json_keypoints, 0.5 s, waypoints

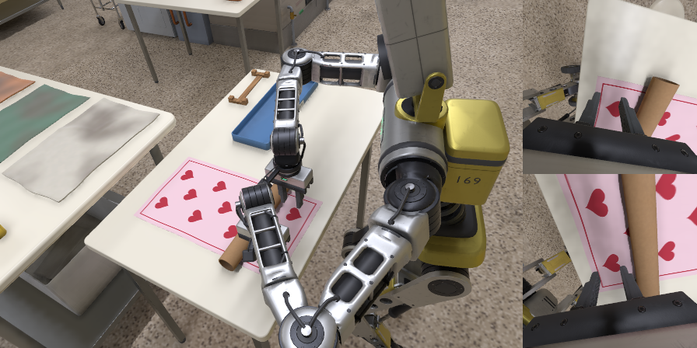R 320 66 896, 0 0 -100, 96 -27 0, 36. L 344 237 886, 1 0 -100, 97 -26 1, 34. Base. Camera 137 688 1668, 27 -65 -71, -96 -25 -13
{"right": {"points": [319.8, 65.5, 1016.4, 292.5, 73.6, 896.5, 346.7, 58.3, 896.3]}, "left": {"points": [343.1, 236.5, 1005.6, 369.9, 229.7, 885.8, 317.7, 243.8, 885.5]}, "base": [0.0, 0.0, 0.000]}

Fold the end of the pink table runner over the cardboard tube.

{"right": {"points": [288.1, 49.2, 976.6, 261.0, 57.3, 856.7, 315.2, 42.0, 856.6]}, "left": {"points": [332.7, 208.4, 971.0, 359.4, 201.4, 851.1, 307.3, 216.0, 850.9]}, "base": [-0.2, 0.0, 0.000]}
